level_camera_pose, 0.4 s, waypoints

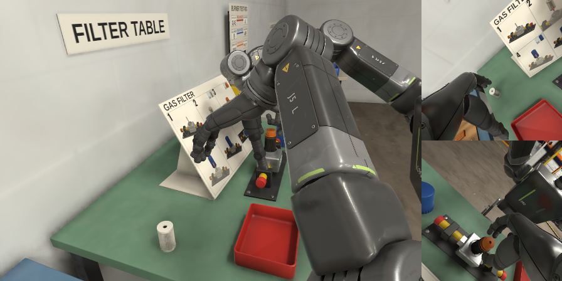R 164 312 730, 0 100 0, 98 0 -21, 39, tips 14 19 124, 24 73 125, 6 74 125, -10 40 66, -21 39 59. L 28 239 435, 0 100 0, 89 0 -46, 96, tips 15 12 123, 21 -106 124, 4 -106 125, -13 -107 122, -28 -104 102. Base. Camera 459, -2 42 91, 100 5 0
R541578432500600500598500479039t500500500i500500500m500500500r500500500l500500500 L507560359500600500589500454096t500500500i500500500m500500500r500500500l500500500 B500500500

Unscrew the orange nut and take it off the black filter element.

R541578433500600500543500410039m499500500
